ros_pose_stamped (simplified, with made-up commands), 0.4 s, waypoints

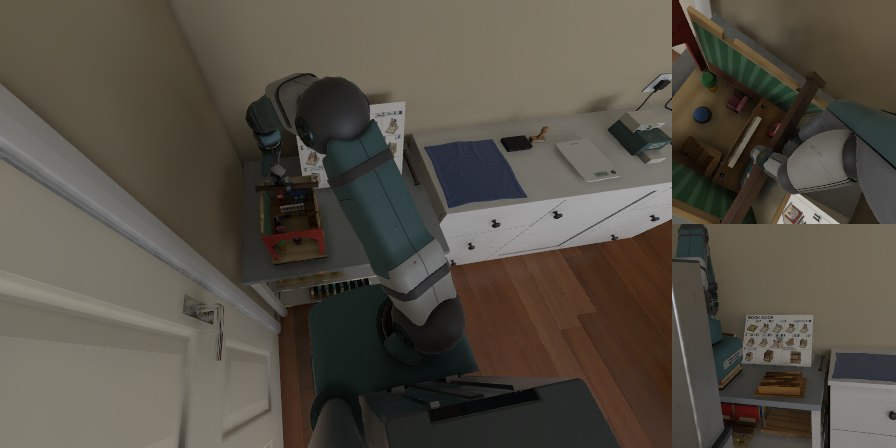R 550 220 989, -11 -59 -80, 16 79 -60, 0, tips 42 49 117, 20 48 122, 5 40 64. Base. Head -10 61. Camera 5 162 1652, 48 -8 -87, -17 -99 0
pose: {position: {x: 0.5502, y: 0.2196, z: 0.9887}, orientation: {x: -0.092, y: -0.945, z: 0.313, w: 0.025}}
gripper: {position: 0.0000}
thumb: {thumb_x: 0.0422, thumb_y: 0.0495, thumb_z: 0.1173}
index: {index_x: 0.0203, index_y: 0.0483, index_z: 0.1219}
middle: {middle_x: 0.0052, middle_y: 0.0400, middle_z: 0.0636}
base: {forward: 0.0000, left: 0.0000, turn_left: 0.000}
head: {pan: -0.167, tilt: 1.058}

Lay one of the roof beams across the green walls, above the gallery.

pose: {position: {x: 0.5504, y: 0.2202, z: 0.9812}, orientation: {x: -0.092, y: -0.945, z: 0.313, w: 0.025}}
thumb: {thumb_x: 0.0342, thumb_y: 0.0592, thumb_z: 0.1139}
index: {index_x: 0.0202, index_y: 0.0435, index_z: 0.1198}
middle: {middle_x: 0.0052, middle_y: 0.0400, middle_z: 0.0635}
head: {pan: -0.164, tilt: 1.058}
